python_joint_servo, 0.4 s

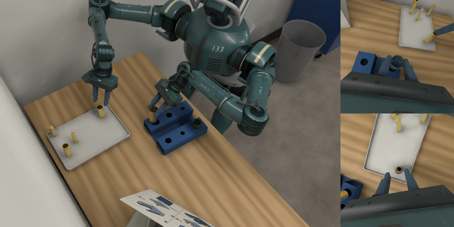R joints 104 52 -94 105 87 -78 -140, 517 -211 110, 35 9 -93, 26 -97 1, 38. L joints 101 24 -90 126 58 -82 -94, 423 -12 121, 63 -24 -74, -35 -94 0, 33. Torso joints 254. Base. Camera 959 443 1099, -47 -33 -82, -62 78 4
right.servo_j([1.817, 0.899, -1.645, 1.837, 1.514, -1.364, -2.448])
right.gripper.move(0.038)
left.servo_j([1.764, 0.414, -1.576, 2.204, 1.017, -1.436, -1.647])
left.gripper.move(0.033)
torso.move(0.254)
base.move(0.000, 0.000, 0.000)

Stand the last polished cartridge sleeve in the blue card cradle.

right.servo_j([1.811, 0.871, -1.672, 1.793, 1.515, -1.345, -2.468])
left.servo_j([1.746, 0.422, -1.600, 2.248, 0.982, -1.451, -1.606])
left.gripper.move(0.025)
